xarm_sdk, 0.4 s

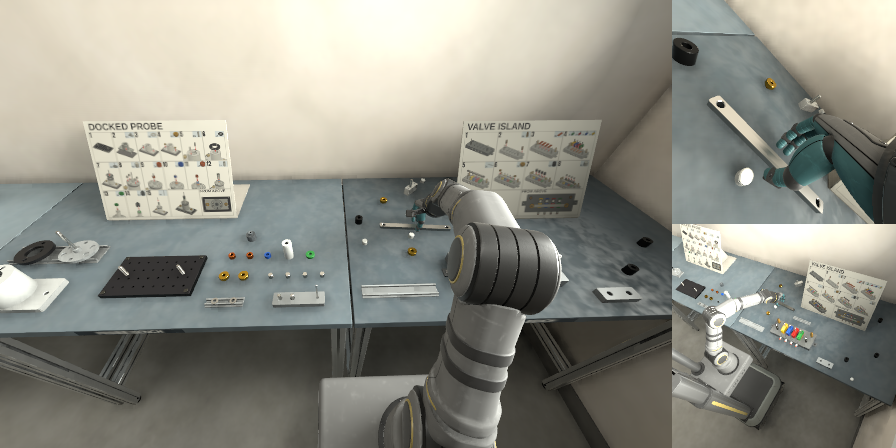R 561 -111 25, 0 0 -100, 100 -8 0, 31, tips 13 18 105, 18 61 106, 3 61 106. Base. Camera 22 156 551, 72 -2 -69, -3 -100 0
arm.set_servo_cartesian([560.8, -110.9, 24.9, -179.9, 0.2, 85.6])
arm.set_gripper_position(323)
arm.move_thumb(13.2, 18.1, 104.5)
arm.move_index(18.0, 61.3, 105.6)
arm.move_middle(3.1, 61.5, 105.6)
base.move(0.0, 0.0, 0.0)

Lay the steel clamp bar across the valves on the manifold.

arm.set_servo_cartesian([564.6, -109.8, 11.7, -180.0, 0.2, 85.1])
arm.set_gripper_position(317)
arm.move_thumb(13.5, 17.6, 104.5)
arm.move_index(17.9, 61.1, 105.6)
arm.move_middle(3.2, 61.3, 105.6)
base.move(0.0, 0.1, 0.0)
